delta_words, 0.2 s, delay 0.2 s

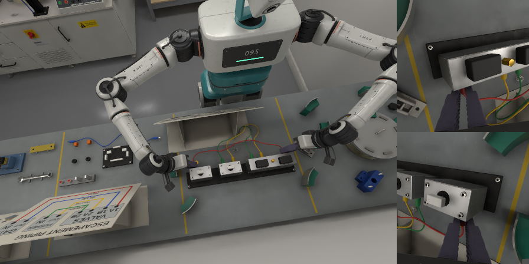R -76 836 177, 47 87 16, -86 49 -13, 11. L 337 835 238, -39 92 4, -92 -38 -14, 11. Base. Camera 894, -6 93 37, 100 6 0

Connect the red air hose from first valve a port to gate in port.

R near 2 tipnear 1 cw 1 close 11 L up 1 near 3 tipnear 2 ccw 1 close 11 B500500500
